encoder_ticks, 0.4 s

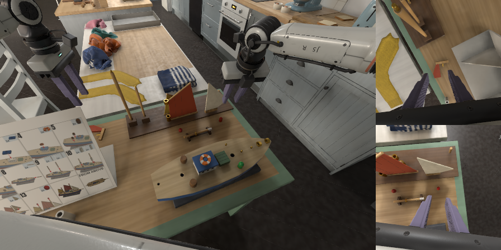R joints 98 16 -105 69 -87 69 -143, 617 -75 177, 25 7 -97, 28 -96 0, 35. L joints 89 62 -83 74 89 -96 -66, 506 461 207, -1 -1 -100, -98 -22 1, 50. Torso joints 409. Base. Head 9 51. Camera 145 12 572, 62 10 -77, 16 -99 0
3164,2235,852,2833,1059,2831,420,35,3065,2757,1104,2892,3058,952,1301,50,409,0,0,2048,2155,2625

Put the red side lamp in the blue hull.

3066,2182,830,2726,1022,2755,386,35,2975,2766,1099,2776,3042,1054,1173,50,409,0,0,2048,2155,2625
